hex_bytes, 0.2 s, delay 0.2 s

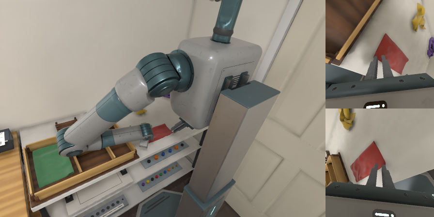R 180 824 964, -57 81 16, 81 59 -9, 16. L -5 822 835, 4 81 58, 13 -58 80, 15. Base. Camera 855, 7 56 83, 99 -12 0

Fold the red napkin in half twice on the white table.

83B7AC7677BB80F837D6D80C83775F8167FE822D70800800800
